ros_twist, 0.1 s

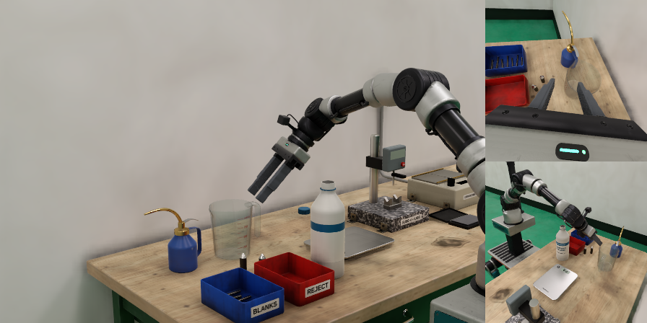R 722 80 190, 26 61 -74, 94 -34 5, 58. Camera -643 1166 689, 77 -59 -23, -61 -79 -2

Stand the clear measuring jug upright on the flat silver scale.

twist: {linear: {x: 0.000, y: 0.000, z: 0.000}, angular: {x: 0.00, y: 0.00, z: 0.00}}
gripper: {position: 0.058}
